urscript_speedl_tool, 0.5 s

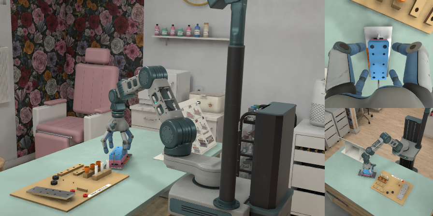R -202 595 1910, -1 100 0, -59 0 81, 99, tips 0 -59 157, 59 0 157, 0 59 157, -59 0 157. Base. Camera 1522, 1 20 98, 100 -3 0

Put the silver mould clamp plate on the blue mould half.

speedl(in_tool([0.136, -0.072, -0.106, 0.01, -0.01, 0.07]), a=5)
rq_move(98)
set_thumb([0.000, 0.000, 0.000])
set_index([0.000, 0.000, 0.000])
set_middle([0.000, 0.000, 0.000])
set_ring([0.000, 0.000, 0.000])
set_base([0.000, 0.000, 0.000])
